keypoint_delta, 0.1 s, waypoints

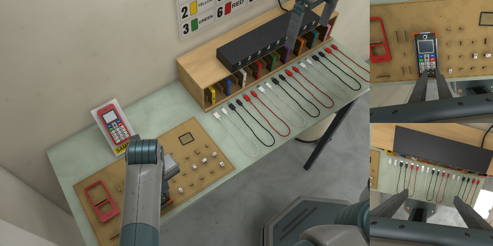R 304 629 679, 0 100 0, 80 0 60, 128. L -129 854 290, 0 100 0, 80 0 60, 22. Base. Camera 904, -6 85 53, 100 7 0

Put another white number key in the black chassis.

R501500500500499500500500500 L575497546481501514521501484 B500500500
